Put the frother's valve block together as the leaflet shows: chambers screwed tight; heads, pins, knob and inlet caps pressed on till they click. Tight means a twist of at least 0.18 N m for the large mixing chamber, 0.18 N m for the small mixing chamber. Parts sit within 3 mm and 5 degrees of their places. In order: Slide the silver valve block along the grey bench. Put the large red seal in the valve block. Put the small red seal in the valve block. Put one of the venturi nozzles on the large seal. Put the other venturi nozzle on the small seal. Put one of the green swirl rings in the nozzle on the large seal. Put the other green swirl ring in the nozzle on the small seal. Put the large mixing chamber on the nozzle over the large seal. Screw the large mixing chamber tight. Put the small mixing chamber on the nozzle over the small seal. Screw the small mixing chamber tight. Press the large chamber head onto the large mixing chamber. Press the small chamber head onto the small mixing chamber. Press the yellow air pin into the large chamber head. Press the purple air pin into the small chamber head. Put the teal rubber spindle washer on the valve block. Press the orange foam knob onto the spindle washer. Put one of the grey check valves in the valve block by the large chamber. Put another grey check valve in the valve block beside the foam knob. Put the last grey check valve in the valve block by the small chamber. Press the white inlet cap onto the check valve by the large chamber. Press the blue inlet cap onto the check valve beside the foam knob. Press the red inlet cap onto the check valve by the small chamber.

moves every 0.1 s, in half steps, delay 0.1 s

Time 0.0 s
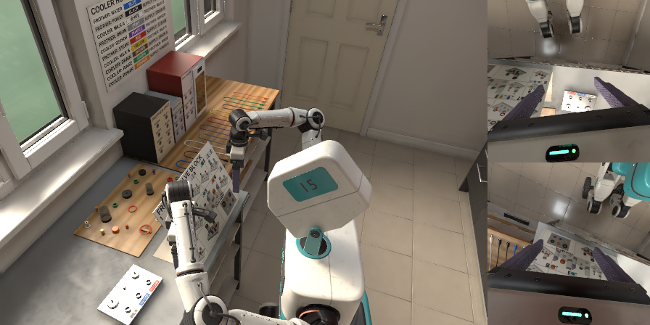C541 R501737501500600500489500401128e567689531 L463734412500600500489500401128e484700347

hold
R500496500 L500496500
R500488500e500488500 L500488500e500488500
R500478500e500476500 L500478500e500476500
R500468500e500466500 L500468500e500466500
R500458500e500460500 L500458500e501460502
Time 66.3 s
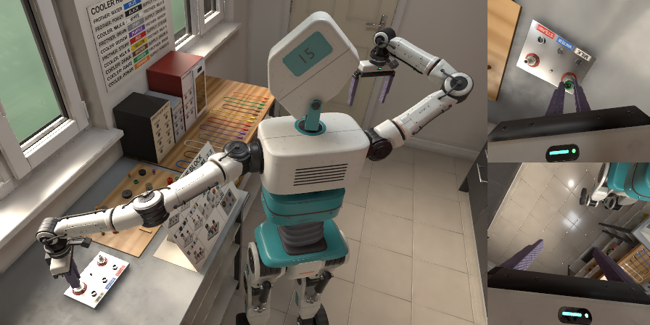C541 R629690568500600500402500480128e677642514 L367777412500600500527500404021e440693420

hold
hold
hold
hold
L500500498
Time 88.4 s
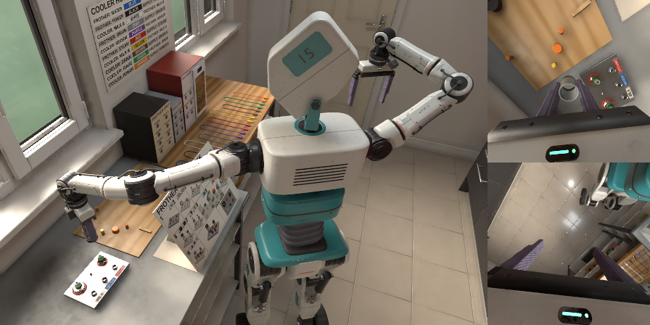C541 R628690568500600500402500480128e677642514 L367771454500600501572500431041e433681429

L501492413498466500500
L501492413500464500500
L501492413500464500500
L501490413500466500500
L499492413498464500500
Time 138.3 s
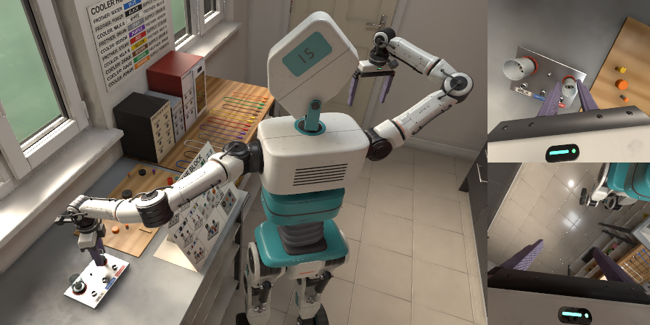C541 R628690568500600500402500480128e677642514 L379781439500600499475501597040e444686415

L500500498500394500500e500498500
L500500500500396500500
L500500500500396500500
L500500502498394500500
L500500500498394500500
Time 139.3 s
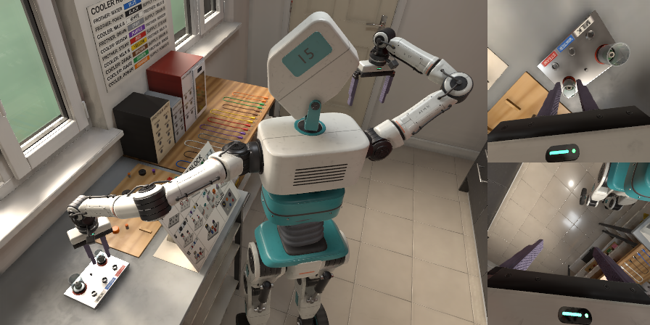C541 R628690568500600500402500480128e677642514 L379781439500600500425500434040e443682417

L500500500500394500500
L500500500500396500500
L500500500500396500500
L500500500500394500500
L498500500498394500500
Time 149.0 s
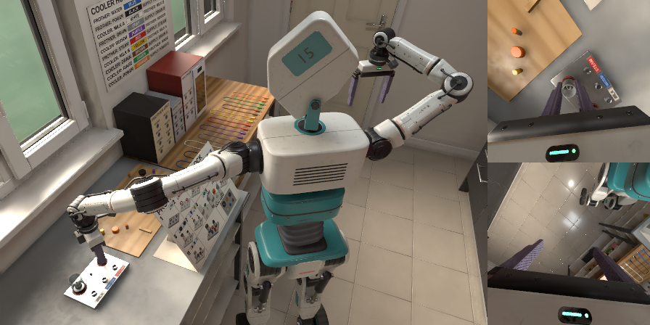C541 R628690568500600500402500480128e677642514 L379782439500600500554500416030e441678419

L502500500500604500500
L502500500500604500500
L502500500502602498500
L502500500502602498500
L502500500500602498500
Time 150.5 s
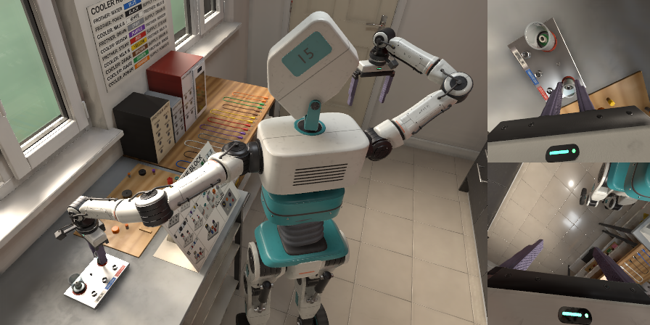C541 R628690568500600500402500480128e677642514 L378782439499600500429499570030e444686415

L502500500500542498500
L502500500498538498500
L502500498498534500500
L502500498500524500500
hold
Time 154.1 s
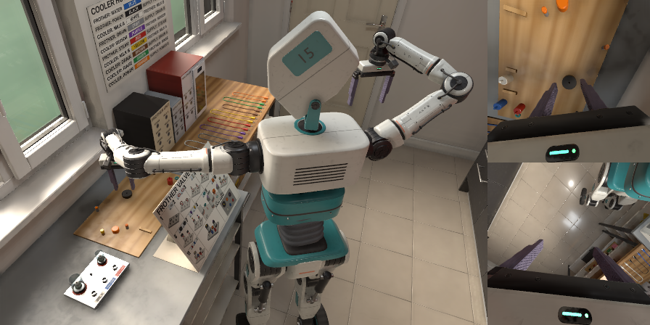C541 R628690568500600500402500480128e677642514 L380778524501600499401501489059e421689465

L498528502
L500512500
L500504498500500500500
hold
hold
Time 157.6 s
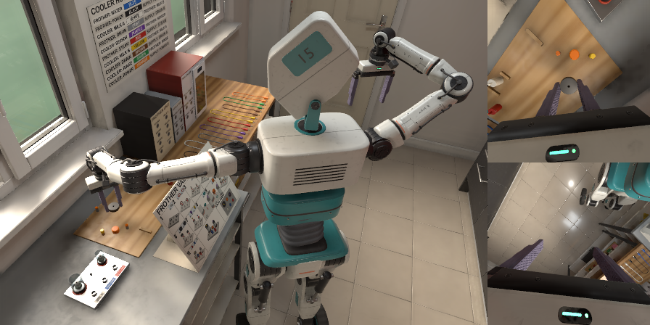C541 R628690568500600500402500480128e677642514 L376775491500600500418500442043e426684443

L490482403498466500500
L490482403498466500500
L488482403500466500500
L488482403500466498500
L490482403498466498500
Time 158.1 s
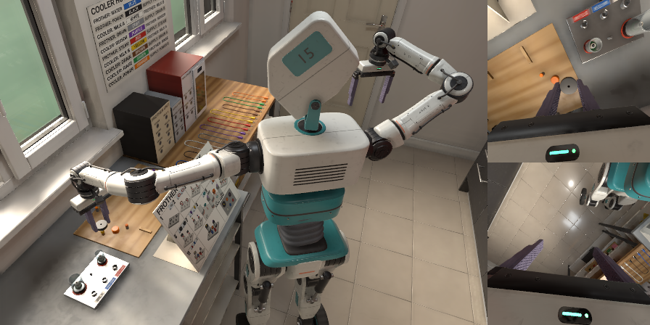C541 R628690568500600500402500480128e677642514 L373769464500600500442500419043e434679428

L490482403498464500500
L490482403500464500500
L490482403500466500500
L490482403498466500500
L490482403498466500500
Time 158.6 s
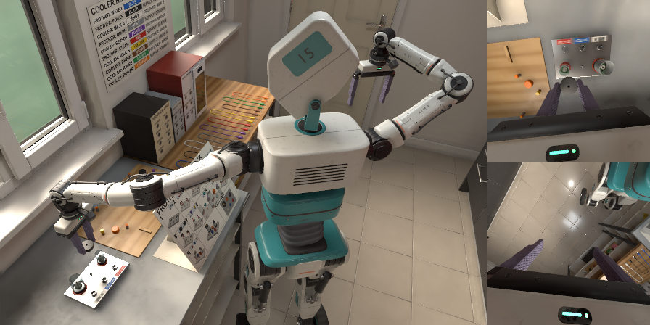C541 R628690568500600500402500480128e677642514 L370764437500600500473500404043e440677420

L488484405500466500500
L489490411498466500500
L491508433498466500500
L494526456498470500500
L495532480498482502500
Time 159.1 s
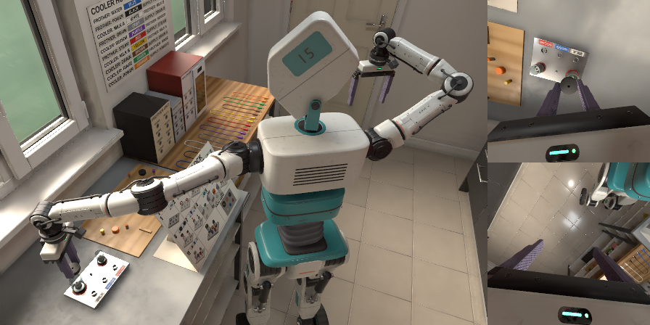C541 R628690568500600500402500480128e677642514 L368763414501600500506500400043e441679419

L499526494
hold
L500502500
L500500500
hold
hold
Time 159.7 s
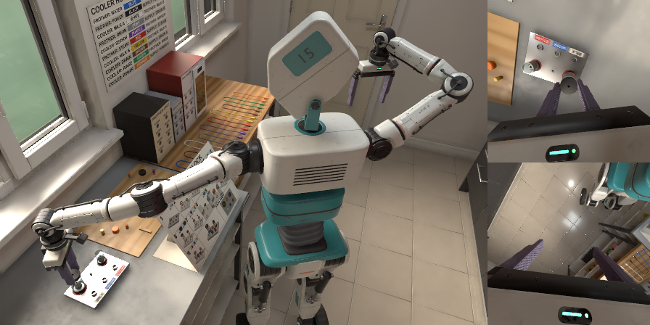C541 R628690568500600500402500480128e677642514 L368768412500600500510500401043e440682419

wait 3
L500502500
L500506498
L500508500
L500510500
L500510500
L498508500
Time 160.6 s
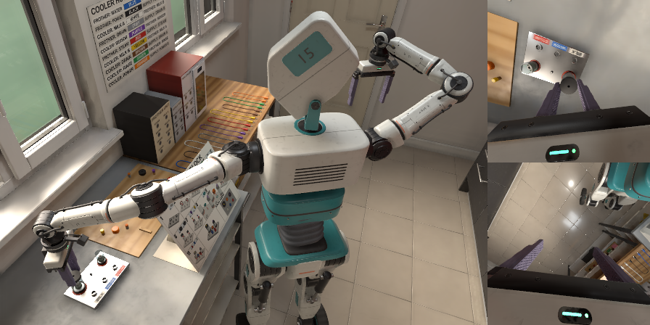C541 R628690568500600500402500480128e677642514 L368770412500600500510500401043e440683419

hold
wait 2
L500504500500500500505
L500506500500502500500
L500506500500512500500
L500506500500524500500
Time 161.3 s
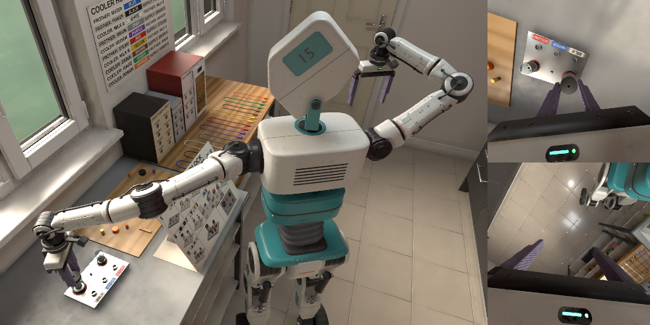C541 R628690568500600500402500480128e677642514 L367770412500600500509500400043e440684420

L500506500500528500500
L500506500502530500500
L500500500500496500500
hold
L500500500
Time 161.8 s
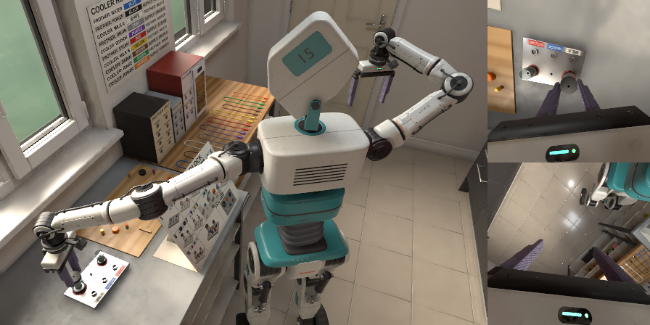C541 R628690568500600500402500480128e677642514 L367771412500600500498500400043e440685420

L500500500500498500500
hold
L500500500500500500505
L500500500500512500500
L500500500500526500500
L500500500500534500500
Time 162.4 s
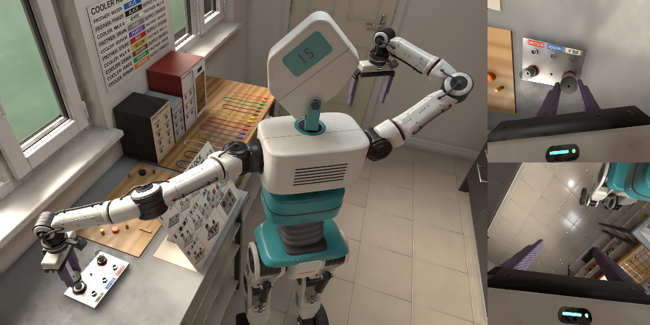C541 R628690568500600500402500480128e677642514 L367771412500600500494500400043e440685419

L500500500500534500500
L500500500500522500500
hold
hold
L502500500500504500500
hold
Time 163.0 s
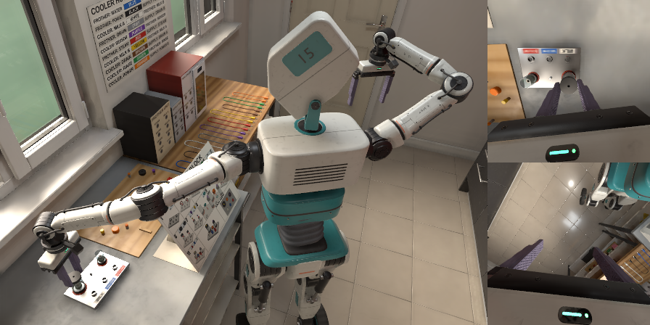C541 R628690568500600500402500480128e677642514 L367771412500600500476500403043e440685419

hold
L502500500500500498515
L502500500500500498511
hold
hold
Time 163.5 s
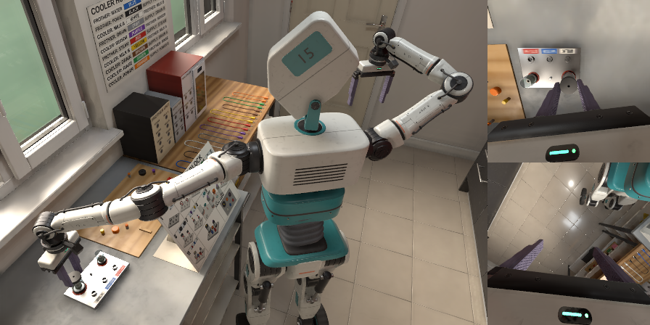C541 R628690568500600500402500480128e677642514 L367771412500600500476500403044e440685419

L500496500
L498480500
L499462504500502500500
L503444520500514500500
L507438541500526500500
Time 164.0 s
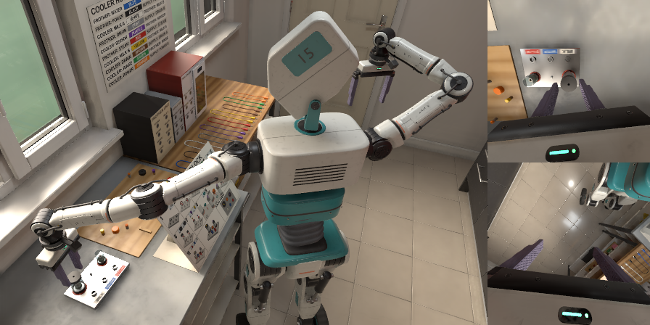C541 R628690568500600500402500480128e677642514 L367766412500600500475500403054e441683419

L509462569500532500500
L511490589502536500503
L512506597502538500500
L514512597500536500497e491488511
L512514597500536500500
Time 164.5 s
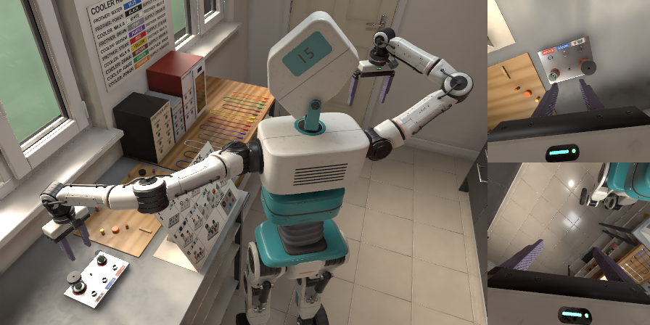C541 R628690568500600500402500480128e677642514 L370758432500600500447500416054e443676418

L514514595502536498493
L512512595502536498500
L512512597502536500492
L514514597500536500500
L514512595500536500500
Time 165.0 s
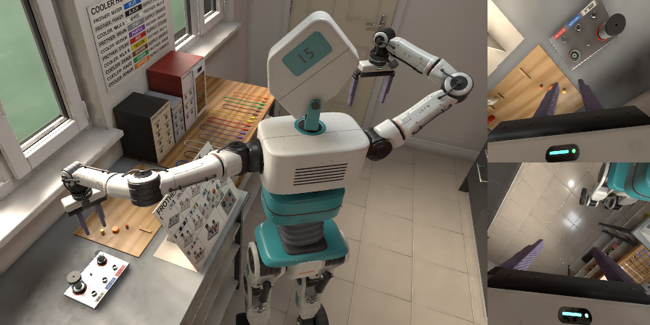C541 R628690568500600500402500480128e677642514 L374762459500600500421500439049e437676424

L512512595502536500500
L512512595502536500500
L514514597500536500500
L514514597500536500497
L512512595500536500507
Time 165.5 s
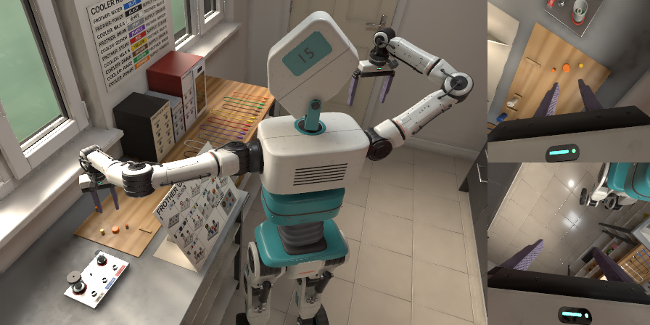C541 R628690568500600500402500480128e677642514 L377765486500600500404500471049e430679436

L512512595502536500500
L512514595502536500500
L512512597500536502500
L514512595500536502500
L514512595500536500500
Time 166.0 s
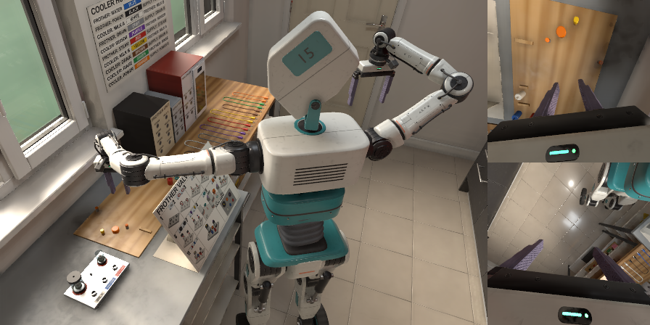C541 R628690568500600500402500480128e677642514 L381769513500600500400500506049e423685453

L512512595500536500500
L512512597502536502500
L512514597502536502500
L512512595500536500500e510516592
L512514593500536502500
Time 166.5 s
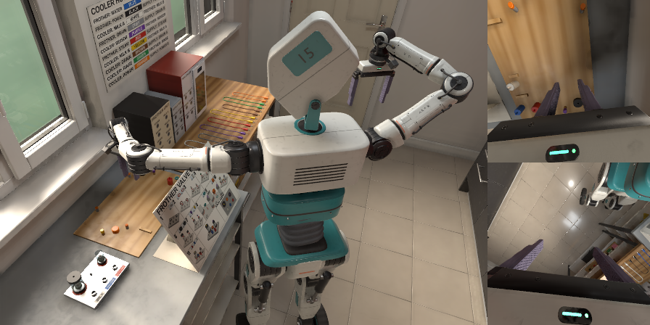C541 R628690568500600500402500480128e677642514 L384773540501600500408501540046e421693476

L511516589502536502500
L508532565500536502500
L505542538500530502500
L502538516502516502500
L499526504502506500500
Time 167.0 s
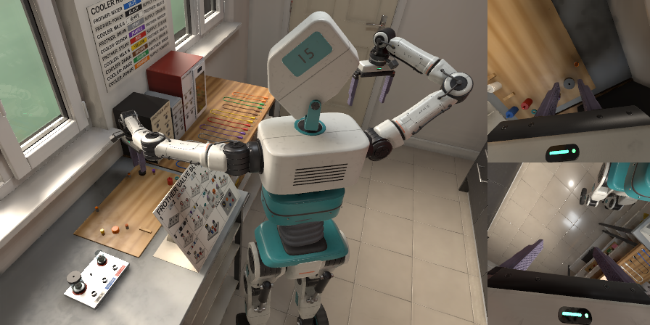C541 R628690568500600500402500480128e677642514 L387780560500600499427501568046e427698498

L500512500
L500504500
hold
hold
hold
hold
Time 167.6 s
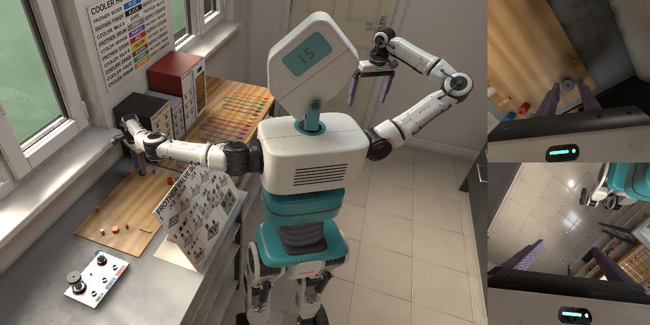C541 R628690568500600500402500480128e677642514 L387783560500600500429500570046e428700500

hold
L504500501
L506504501
L504514499
L502524500
L502518502
L500508500
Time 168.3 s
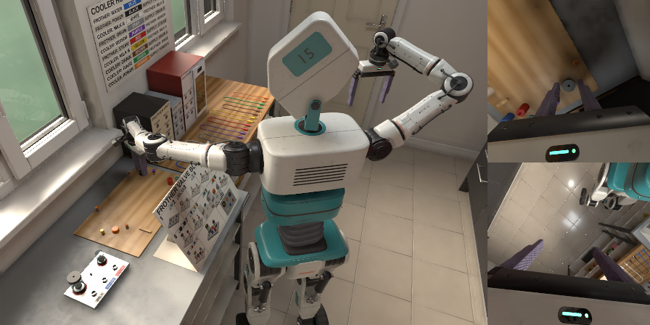C541 R628690568500600500402500480128e677642514 L388786561500600500429500570046e428701500

hold
hold
L500500502500500500460
L500500500500500500460
L500498500500500500460
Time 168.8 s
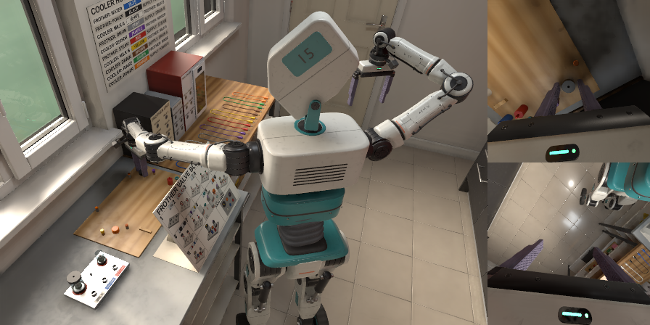C541 R628690568500600500402500480128e677642514 L388787561501600500429500570046e428701500

L500500500
L500500500500500500460
L500500500500500500490
L500500500500500500490
L500500500500500500490
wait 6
L499482496500498502500
L498466486500494502500
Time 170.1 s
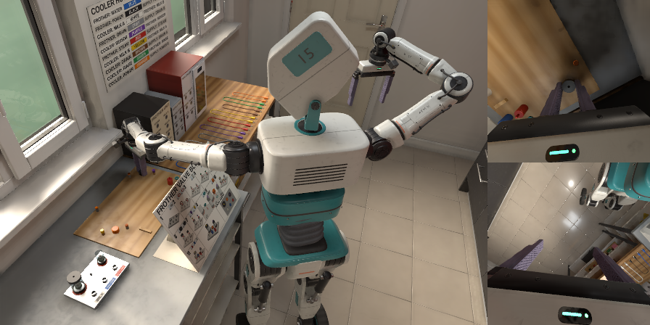C541 R628690568500600500402500480128e677642514 L388787561501600500429500570033e428701500

L496462452500488500500
L494466420500480498500
L491474402500476498500
L493480396500476498500
L492484394500474498500
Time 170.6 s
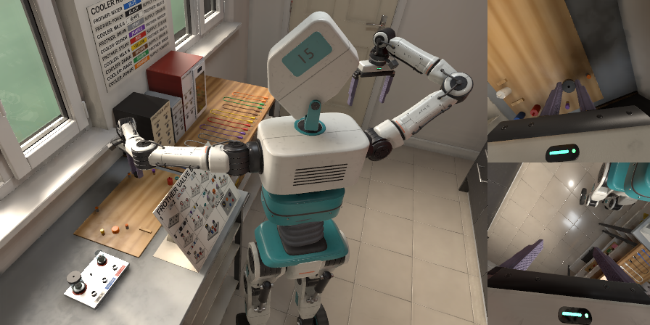C541 R628690568500600500402500480128e677642514 L387778545499600500419499559033e422695480

L492484392500472498500
L492484392500472498500
L492484394500472498500
L493484396500470498500e516468421
L490484394498470498500e523474425
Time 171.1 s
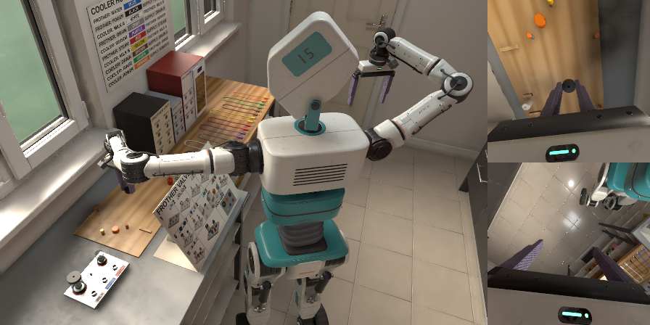C541 R628690568500600500402500480128e677642514 L385774515499600501407499536033e423685454

L491484396498470498500
L490484394500470500500
L492484394500472500500
L493484396500472498500
L491484396498470498500
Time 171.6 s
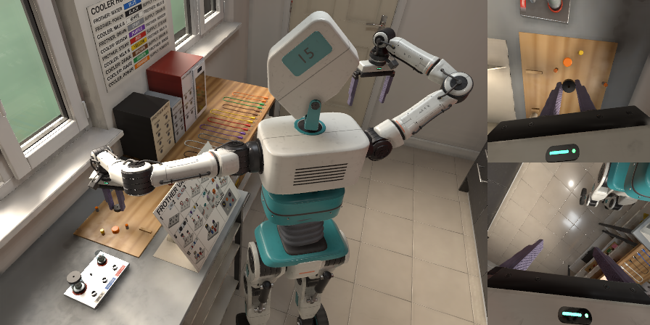C541 R628690568500600500402500480128e677642514 L382769486499600501400499508033e431677433

L490484394498470500500
L492484394500472500500e538490451
L492484394500474500500
L491484396498476500500
L492488404498476500500
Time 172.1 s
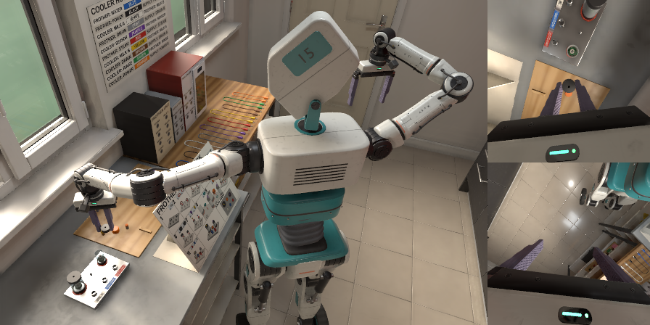C541 R628690568500600500402500480128e677642514 L380765456500600500402500480033e442673420

L495508426500478500500
L496528452500480500500
L497532476498488500500
L497526494
L500514500
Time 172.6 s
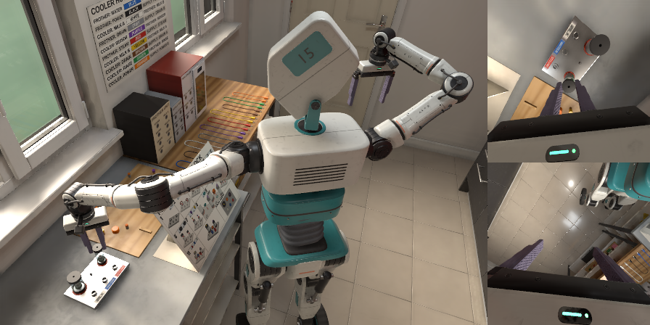C541 R628690568500600500402500480128e677642514 L379768439500600500407500462033e445674416

L500504500500500500500
hold
hold
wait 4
L498502500
L498506500
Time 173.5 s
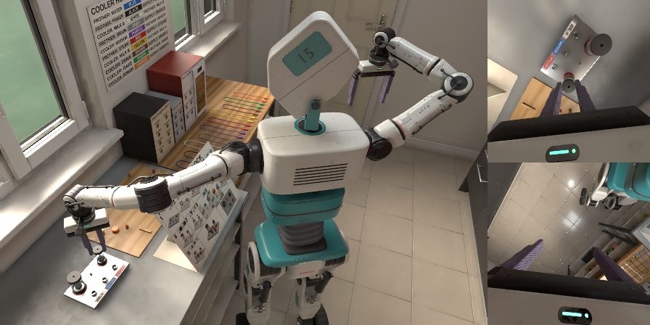C541 R628690568500600500402500480128e677642514 L379770439500600500408500462033e445674416

L498508500
L500510500
L500510502
L500508502
L500502500
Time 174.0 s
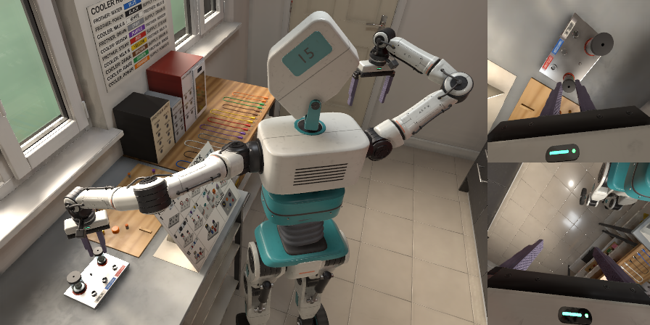C541 R628690568500600500402500480128e677642514 L379772439500600500408500462033e444675416

hold
hold
L500504500500500500505
L500506500500502500500
L500508500500512500500
L500508500500524500500
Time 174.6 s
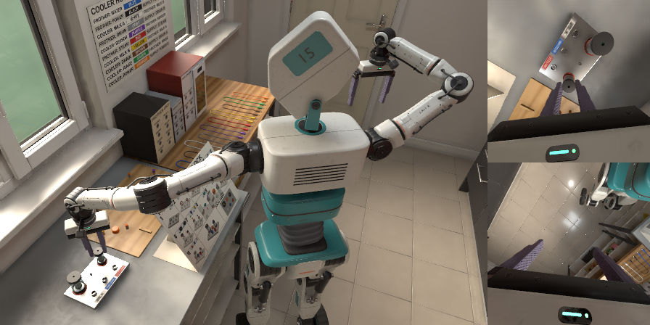C541 R628690568500600500402500480128e677642514 L379772439500600500407500464033e444675416

L500506500500528500500
L502506500500530500500
L502506500500530500500
L500506500500528498500
L500506500500528498500
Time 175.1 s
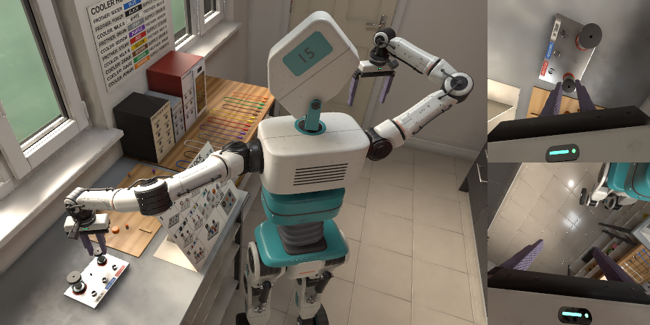C541 R628690568500600500402500480128e677642514 L379773439499600500401500489033e444676416

L500506500500530500500
L502506502500530500500
L502506500500530500500
L500506500500528500500
L500506500500528500500
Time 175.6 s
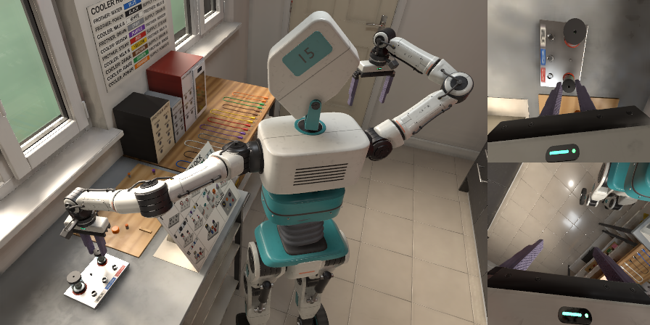C541 R628690568500600500402500480128e677642514 L378773439499600500401499516033e445677415

L500506500500530500500
L502506500500530500500
L502506500500530500500
L502506498500528498500
L502506498498528498500
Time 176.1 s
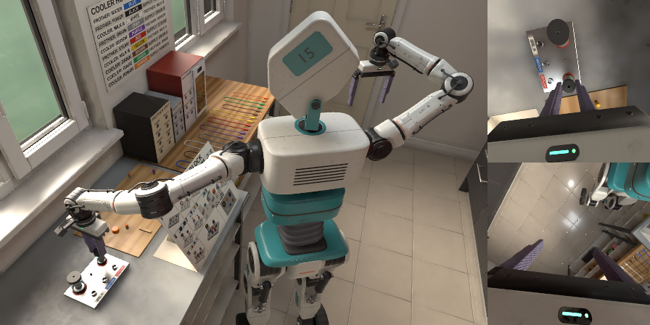C541 R628690568500600500402500480128e677642514 L378773439499600501409499543033e445678415

L500506498498530500500
L502506500500530500500
L500506498500528500500
L500506498500528500500
L502506500500530498500
